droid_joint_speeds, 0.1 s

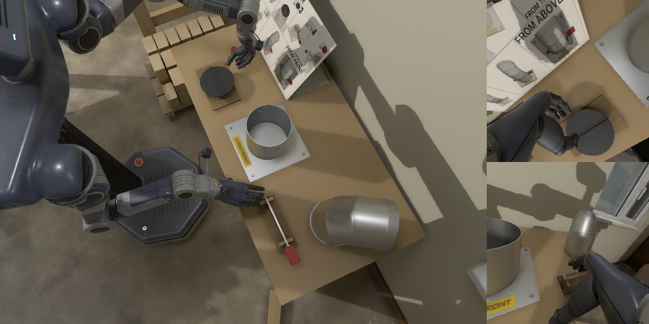R joints -20 -13 17 117 -9 -54 41, 454 -207 897, 33 20 -92, 86 -47 21, 96, tips 15 -12 123, 21 106 124, 4 106 125, -13 107 122, -28 104 102. L joints 41 74 -94 58 83 -85 32, 500 270 889, -69 -16 -71, -69 -16 71, 40, tips 15 -21 124, 21 -76 125, 4 -76 125, -12 -77 122, -28 -78 109. Torso joints 631. Base. Camera 426 -457 1967, 3 30 -95, 98 -18 -2

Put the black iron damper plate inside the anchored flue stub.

[0.13, 1.08, 0.24, -0.44, 0.08, -0.97, -0.87, 0.00, 0.000, 0.000, 0.000, 0.000, 0.000, 0.000, 0.000, 0.000, 0.000, 0.000, 0.000, 0.000, 0.000, 0.000, 0.000, 0.00, 0.00, 0.00, 0.00, 0.00, 0.00, 0.00, 0.70, 0.005, -0.117, -0.024, 0.000, 0.055, -0.013, 0.000, 0.029, -0.008, 0.000, 0.000, 0.000, 0.000, 0.000, 0.000, 0.000, 0.000, 0.000, 0.00]
